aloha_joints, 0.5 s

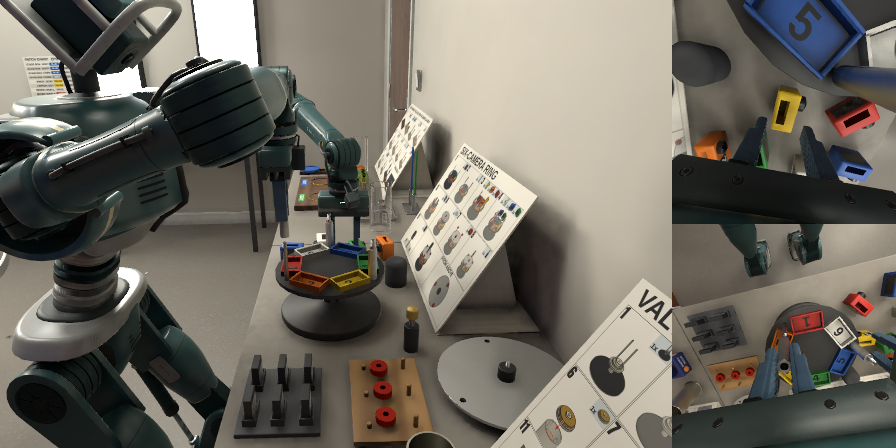R joints 112 24 -92 115 -69 88 -90, 337 -38 234, 0 0 -100, 0 100 0, 15. L joints 101 40 -113 104 -85 72 -32, 449 169 78, 0 0 -100, -100 6 0, 42. Torso joints 411. Base. Camera 424 -774 505, 1 93 -37, 100 -2 -2
[1.762, 0.692, -1.978, 1.815, -1.488, 1.261, -0.550, 0.38, 1.953, 0.421, -1.598, 2.009, -1.199, 1.544, -1.563, 0.14, 0.411, 0.000, 0.000, 0.000]

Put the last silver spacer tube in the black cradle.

[1.763, 0.692, -1.977, 1.815, -1.487, 1.262, -0.550, 0.38, 1.952, 0.417, -1.628, 2.023, -1.213, 1.511, -1.556, 0.07, 0.410, 0.000, 0.000, 0.000]
